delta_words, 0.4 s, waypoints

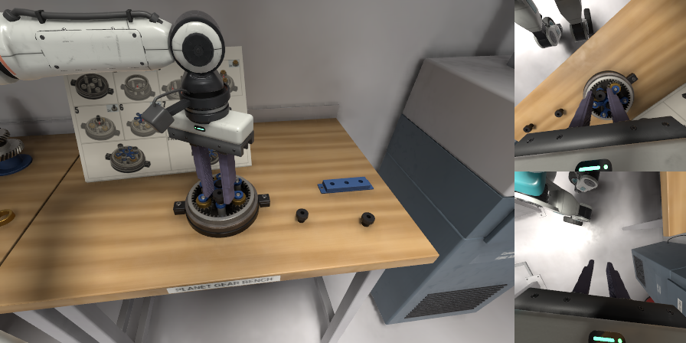R 376 306 13, 0 100 0, 28 0 96, 30. L -73 333 333, 0 100 0, -92 -1 40, 33. Base. Head 22 40. Camera 1274, 0 65 76, 100 0 0

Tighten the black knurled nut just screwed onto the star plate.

R right 0 L right 0 ccw 51 tipright 1 B500500500 E500500
